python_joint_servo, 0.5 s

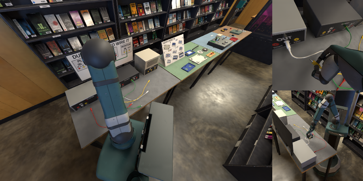R joints 57 19 141 6 44, 279 -274 46, 23 41 -88, -9 -89 -44, 1, tips 17 34 106, 19 55 108, 7 45 63. Torso joints 665. Base. Head -75 52. Camera -40 100 750, 17 -60 -78, -96 -27 0
arm.servo_j([0.994, 0.333, 2.453, 0.106, 0.774])
arm.gripper.move(0.001)
arm.move_thumb(0.017, 0.034, 0.106)
arm.move_index(0.019, 0.055, 0.108)
arm.move_middle(0.007, 0.045, 0.063)
torso.move(0.665)
base.move(0.000, 0.000, 0.000)
head.move(-1.302, 0.899)

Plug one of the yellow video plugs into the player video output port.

arm.servo_j([0.931, 0.359, 2.387, 0.224, 1.047])
arm.move_thumb(0.018, 0.039, 0.104)
arm.move_index(0.020, 0.050, 0.106)
head.move(-1.299, 0.899)
